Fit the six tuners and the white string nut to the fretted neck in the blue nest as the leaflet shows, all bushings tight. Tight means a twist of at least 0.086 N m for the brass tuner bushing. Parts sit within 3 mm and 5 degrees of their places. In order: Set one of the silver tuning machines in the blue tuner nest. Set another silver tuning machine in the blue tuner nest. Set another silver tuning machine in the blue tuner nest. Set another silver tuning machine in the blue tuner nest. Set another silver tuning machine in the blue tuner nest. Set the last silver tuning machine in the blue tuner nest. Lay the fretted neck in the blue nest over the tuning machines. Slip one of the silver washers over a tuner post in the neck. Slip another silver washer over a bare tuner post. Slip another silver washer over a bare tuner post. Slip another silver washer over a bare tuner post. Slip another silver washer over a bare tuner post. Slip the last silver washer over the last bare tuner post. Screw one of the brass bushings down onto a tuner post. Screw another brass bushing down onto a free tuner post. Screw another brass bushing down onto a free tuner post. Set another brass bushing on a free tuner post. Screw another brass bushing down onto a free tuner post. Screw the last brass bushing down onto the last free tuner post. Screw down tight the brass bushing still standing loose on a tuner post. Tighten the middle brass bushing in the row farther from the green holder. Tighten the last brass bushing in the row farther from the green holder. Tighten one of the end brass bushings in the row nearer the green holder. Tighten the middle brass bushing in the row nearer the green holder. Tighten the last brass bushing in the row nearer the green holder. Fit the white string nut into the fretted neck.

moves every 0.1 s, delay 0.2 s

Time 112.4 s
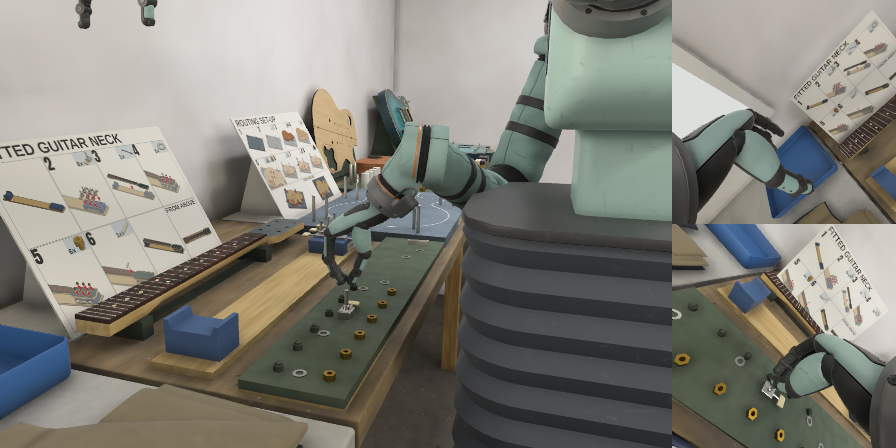C514 R503568436499600501406499534004t513532604i518549605m503549605e570543484 L441484409501600500594499467047t513502604i512420605m505464562e492455334

R501513501e495498509
R501509501
R501505501
hold
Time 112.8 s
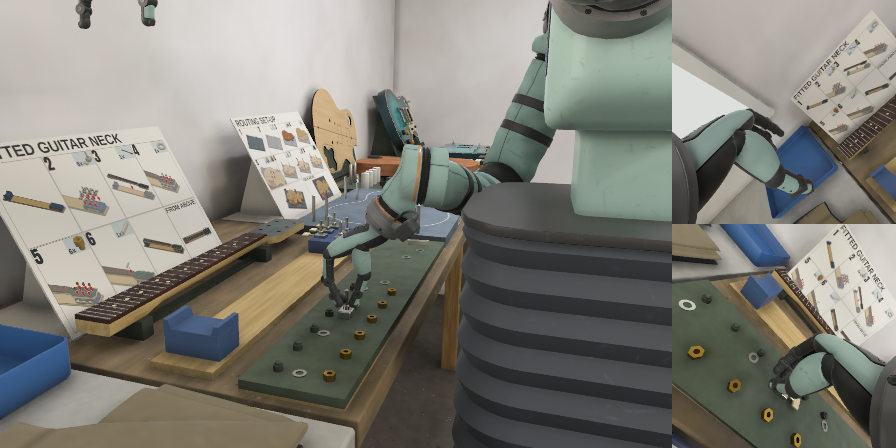C514 R503574435499600500405499532006t513530605i518549605m503548606e569542487 L441484409501600500594499467047t513502604i512420605m505464562e492455334

R501499500
hold
hold
R501500501
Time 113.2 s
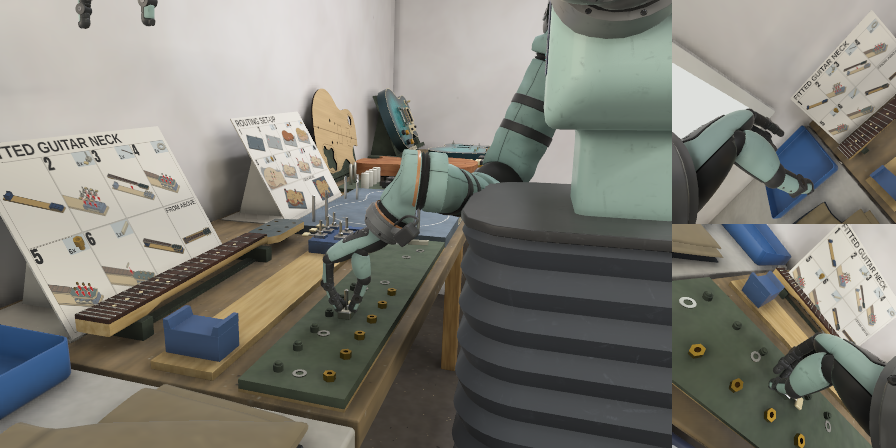C514 R503575435499600500405499532006t513530605i518549605m503548606e569542488 L442484409501600500594499467047t513502604i512420605m505464562e492455334

R501502501
R501504501
R501506501
R502507502
R502506504
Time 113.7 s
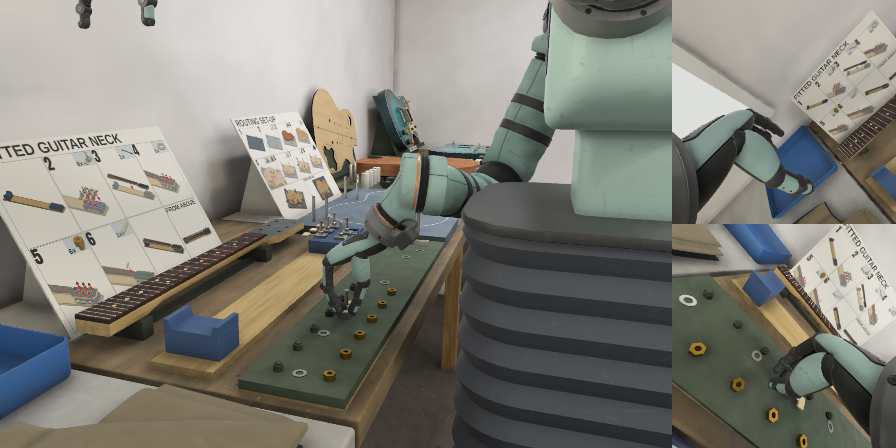C514 R503577435499600500405499532006t513530605i518549605m503548606e569542488 L441484409501600500594499467047t513502604i512420605m505464562e492455334

R502503505
R503500505
R503499506
R503499507
